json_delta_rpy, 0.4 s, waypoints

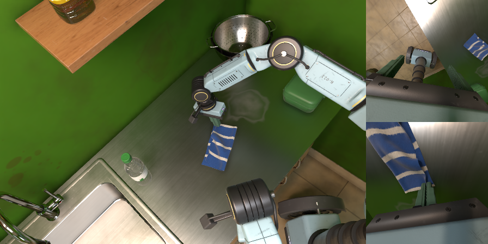R 474 -434 930, -20 12 -97, 86 -46 -24, 2. L 422 -8 1187, 0 0 -100, 0 -100 0, 110. Camera 461 116 1910, 13 -50 -86, -99 1 -16

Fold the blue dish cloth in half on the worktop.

{"right": {"position": {"x": -0.8, "y": 0.5, "z": 0.0}, "grip": 0.15}, "left": {"position": {"x": 0.1, "y": 0.2, "z": 0.0}}}
